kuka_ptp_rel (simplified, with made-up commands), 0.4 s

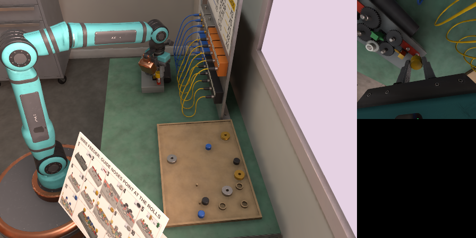R joints -2 0 102 0 78 149, 653 24 104, 0 0 -100, 56 -83 0, 29. Base. Camera 192 -1101 1018, 32 63 -71, 90 -44 2

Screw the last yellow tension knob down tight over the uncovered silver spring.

PTP_REL {A1 -0.05, A2 -0.01, A3 0.01, A4 -0.05, A5 -0.02, A6 0.02}
GRIP(43.8)
